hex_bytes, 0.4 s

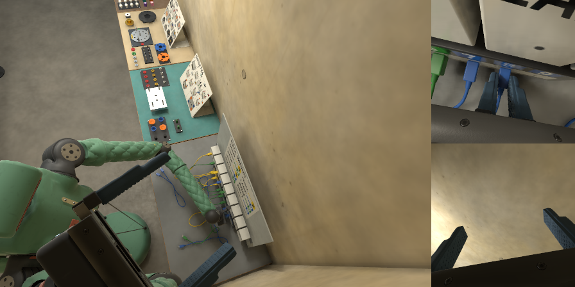R -1 253 50, 76 0 65, 60 36 -71, 110. L 222 1567 272, 49 86 16, 31 0 -95, 15. Base. Camera 2463, 9 89 45, 100 -10 0

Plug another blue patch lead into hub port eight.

8018017FB8008008000007FB7FD7FA802809809B86800800800
